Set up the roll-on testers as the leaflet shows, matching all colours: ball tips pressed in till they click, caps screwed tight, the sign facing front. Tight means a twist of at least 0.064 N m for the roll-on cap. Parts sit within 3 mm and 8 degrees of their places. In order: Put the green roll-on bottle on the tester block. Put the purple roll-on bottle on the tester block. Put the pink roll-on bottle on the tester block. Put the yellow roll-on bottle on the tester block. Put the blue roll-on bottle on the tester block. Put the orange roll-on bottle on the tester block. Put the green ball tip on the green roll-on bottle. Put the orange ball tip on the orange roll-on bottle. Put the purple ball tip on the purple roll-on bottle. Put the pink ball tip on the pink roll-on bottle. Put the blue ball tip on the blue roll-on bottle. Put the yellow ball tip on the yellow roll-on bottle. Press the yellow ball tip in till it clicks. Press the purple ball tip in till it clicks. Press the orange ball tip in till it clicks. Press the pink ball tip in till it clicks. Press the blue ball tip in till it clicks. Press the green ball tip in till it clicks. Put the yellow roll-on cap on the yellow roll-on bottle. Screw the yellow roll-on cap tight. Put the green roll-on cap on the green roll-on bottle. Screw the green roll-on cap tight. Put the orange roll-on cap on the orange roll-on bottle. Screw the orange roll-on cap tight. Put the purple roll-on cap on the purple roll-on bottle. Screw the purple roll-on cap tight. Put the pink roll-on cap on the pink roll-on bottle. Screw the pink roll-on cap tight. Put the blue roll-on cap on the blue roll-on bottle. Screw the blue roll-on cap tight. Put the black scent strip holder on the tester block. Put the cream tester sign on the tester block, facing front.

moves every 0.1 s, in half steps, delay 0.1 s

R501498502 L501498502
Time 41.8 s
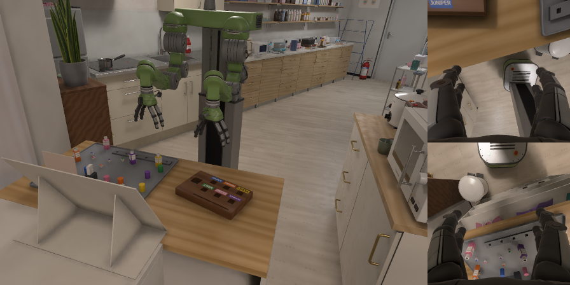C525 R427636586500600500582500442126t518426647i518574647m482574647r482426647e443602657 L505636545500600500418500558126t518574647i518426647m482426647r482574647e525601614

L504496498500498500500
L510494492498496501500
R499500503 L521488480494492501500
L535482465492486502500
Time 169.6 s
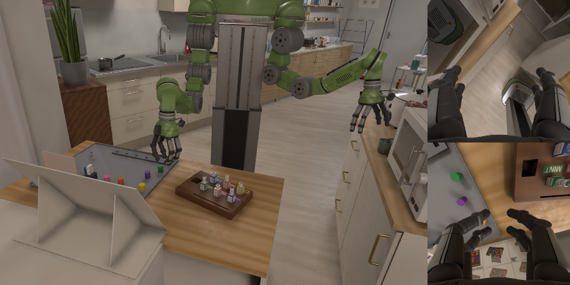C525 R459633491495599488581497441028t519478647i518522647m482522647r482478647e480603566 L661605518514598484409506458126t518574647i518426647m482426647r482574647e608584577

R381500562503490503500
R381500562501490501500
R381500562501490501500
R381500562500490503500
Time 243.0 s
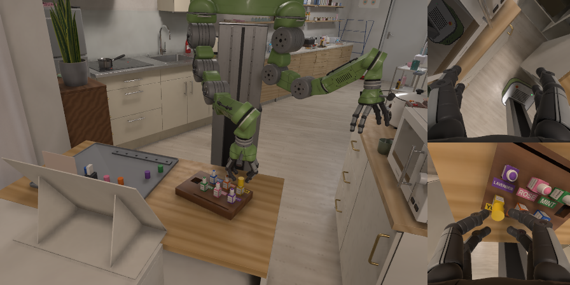C525 R533643479502598517401500512032t518476647i518524647m482523646r482477647e508583542 L661605518514598484409506458126t518574647i518426647m482426647r482574647e608584577

R494498502500468500500
hold
R497498503500498500500
hold
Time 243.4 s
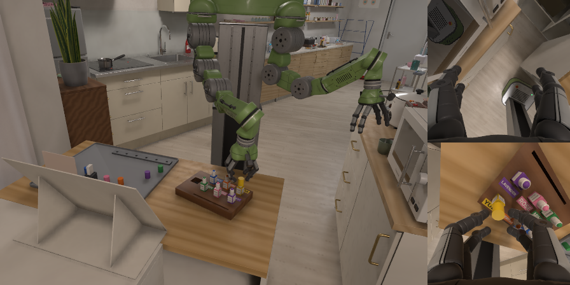C525 R532643479497598518401500483032t518476647i518524647m482523646r482477647e509581542 L661605518514598484409506458126t518574647i518426647m482426647r482574647e608584577

hold
Rt500503500i500496500m500498501r500503500
Rt500506500i500494500m500496501r500505500
Ri500494500m500495500r500505500
Rt500506500i500494500m500494500r500505500
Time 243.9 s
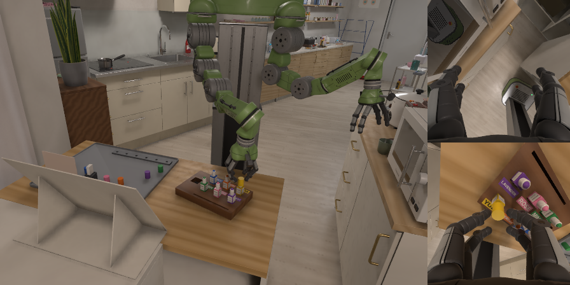C525 R532643479497598518402500483023t518481647i518520647m482521647r482480647e509581542 L661605518514598484409506458126t518574647i518426647m482426647r482574647e608584577

Rt500506500i500494500m500494500r500505500
Rt500501500i500498499m500494500r500505500
Ri500499499m500494500r500505500
Rm500495500r500505500
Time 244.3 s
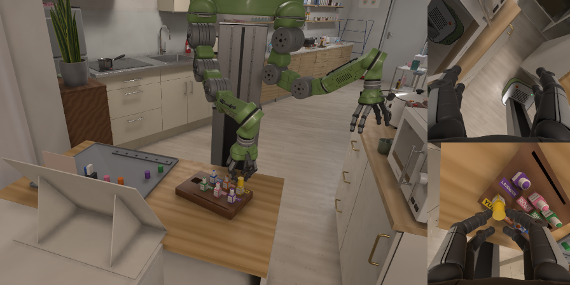C525 R532643479497598518402500483019t518483648i518518648m482514647r482485647e509581542 L661605518514598484409506458126t518574647i518426647m482426647r482574647e608584577

Rt500505498i500494498m500497498r500503499
Rt500510497i500487496m500491496r500508496
R497498503500502500500t500514495i500481493m500486493r500514493
R500498503500516500500t500515494i500479491m500486493r500514493
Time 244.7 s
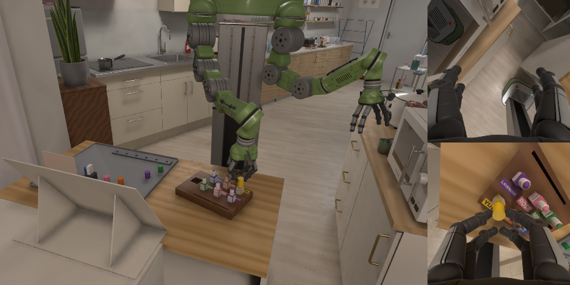C525 R532643479497598518401500483017t518484647i518518647m482507644r482492644e509581542 L661605518514598485409506458126t518574647i518426647m482426647r482574647e608584577

R504498504500534500500r500511495
R505498503500556500500
R507498502499574499500
R508498501499590499500
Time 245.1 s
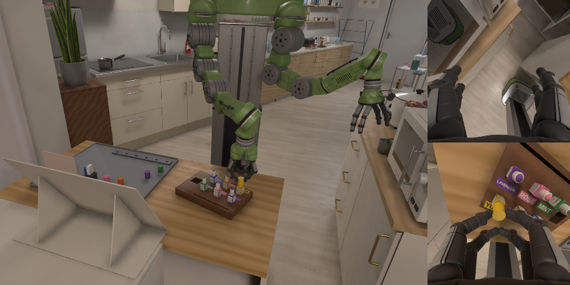C525 R533643479503598518401500515016t518484647i518517647m482505644r482494644e508582542 L662605518514598484409506458126t518574647i518426647m482426647r482574647e608584577

R509500498500602500500
R510498494500606500500
R509498492500608500500
R505498490500608500500
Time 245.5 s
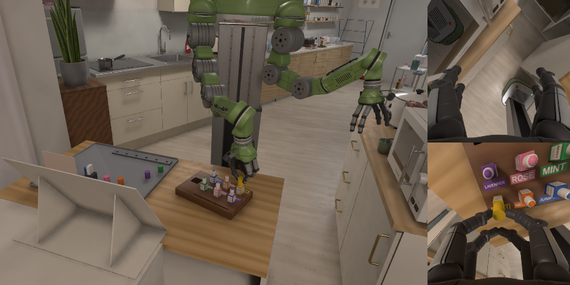C525 R536643478514598510439500580016t518484647i518517647m482505644r482494644e506588545 L661605518514598485409506458126t518574647i518426647m482426647r482574647e608584577

R501500489500606500500
R498500489500606500500
R498498489500608500500
R494498490500608500500
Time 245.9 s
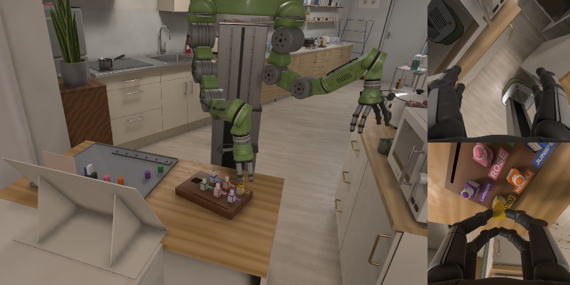C525 R537643474517598497516500599016t518484647i518517647m482505644r482494644e505594549 L661605518514598485409506458126t518574647i518426647m482426647r482574647e608584577

R492498491499608499500
R489498491499608499500
R486500493500606500500
R486500496501606501500
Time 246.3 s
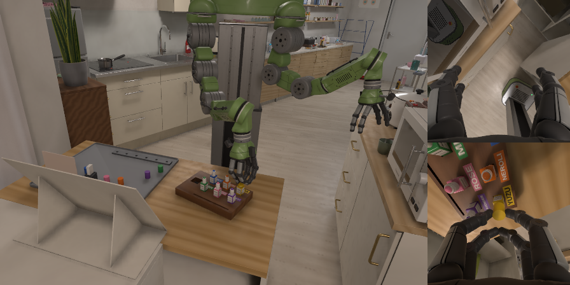C525 R535643471510598485583500556016t518484647i518517647m482505644r482494644e505598552 L661605518514598485409506458126t518574647i518426647m482426647r482574647e608584577

R485498498500608500500
R486498502499608501500
R486498505500608500500
R485498508500608500500
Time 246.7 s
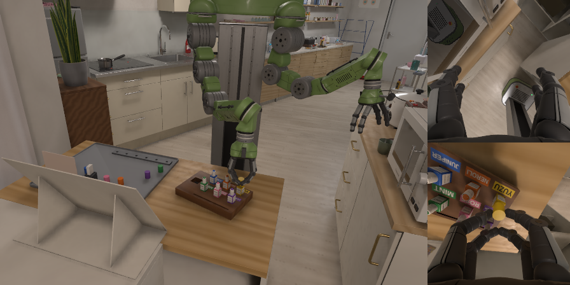C525 R532643471496598483598500478016t518484647i518517647m482505644r482494644e507598553 L661605518514598485409506458126t518574647i518426647m482426647r482574647e608584577

R485498510500606500500
R487498512500606500500
R491498514500608500500
R495500515500608500500
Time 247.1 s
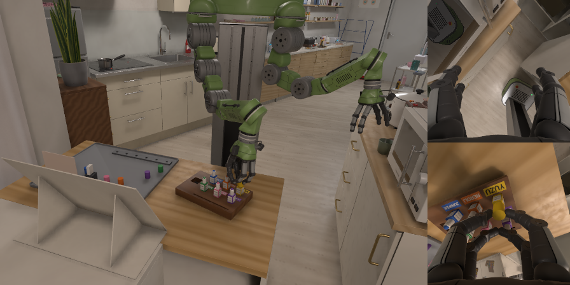C525 R529643473485598491551500414016t518484647i518517647m482505644r482494644e510595550 L661605518514598484409506458126t518574647i518426647m482426647r482574647e608584577

R495498515500604500500
R496498514500588500500
R498498510500568500500
R498498507500538500500
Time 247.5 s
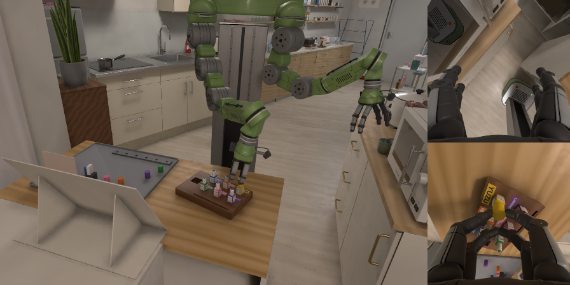C525 R528643476482598504482500402016t518484647i518517647m482505644r482494644e511591546 L662605518514598484409506458126t518574647i518426647m482426647r482574647e608584577

hold
hold
hold
R497498503500496500500t500507498i500489497m500495498r500505498
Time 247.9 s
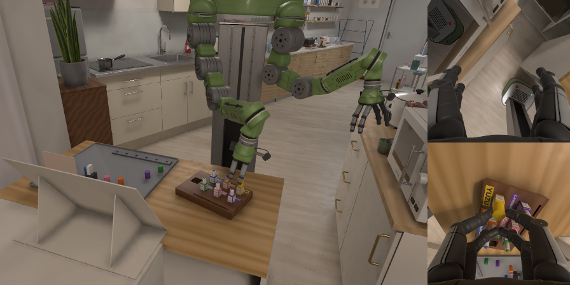C525 R528643476483598506472500404016t518484647i518517647m482505644r482494644e511590545 L661605518514598484409506458126t518574647i518426647m482426647r482574647e608584577

R497498503500492500500t499500500i500499500m500499500r500501500
R499498501499492499500t500499500i500501500m500501500r500499500
R499498501499490499500t500499500i500501500m500501500r500498500
R497498500500478500500t500498499i500502499m500502499
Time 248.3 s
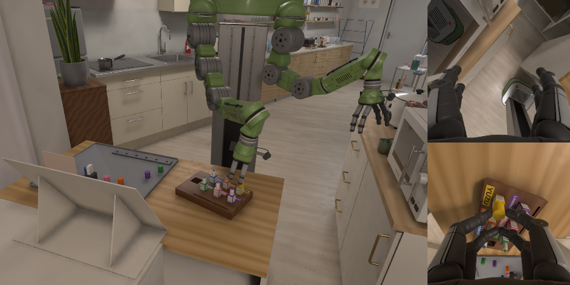C525 R528643476483598504477500403020t518483647i518519647m482506644r482492644e511590545 L661605518514598485409506458126t518574647i518426647m482426647r482574647e608584577

R496498498500464500500t500498500i500502500m500503500r500497500
R499498496500446500500t500493499i500507499m500513501r500489501
R499498493500426500500t500495500i500505500m500514502r500488502
R501500492500406500500i500502500m500512502r500489502
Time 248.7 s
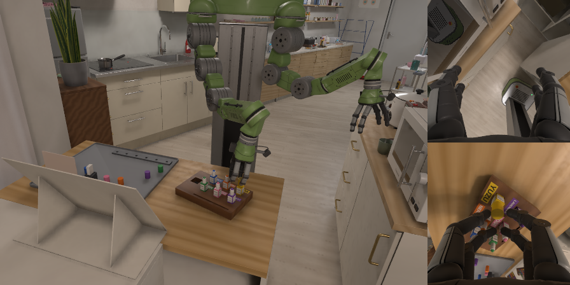C525 R528643475482598499510501401029t518478647i518523647m482514645r482486645e511592546 L661605518514598485409506458126t518574647i518426647m482426647r482574647e608584577

R504498489499394499500
R508498491499390499500m500503501
R509498492500388500500
R509498495499388501500
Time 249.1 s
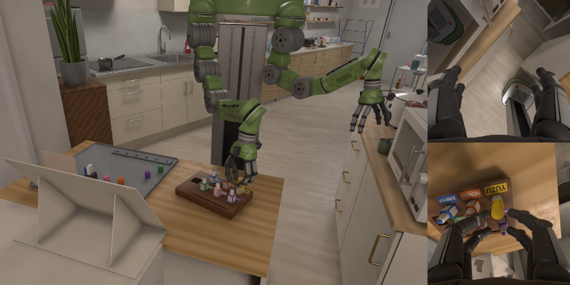C525 R530643472489598486578500438031t518476647i518524647m482522646r482478646e509596551 L661605518514598485409506458126t518574647i518426647m482426647r482574647e608584577

R511498498500390500500m500501500r500499500
R513500502500390500500
R513500502499388499500
R511498506499388499500
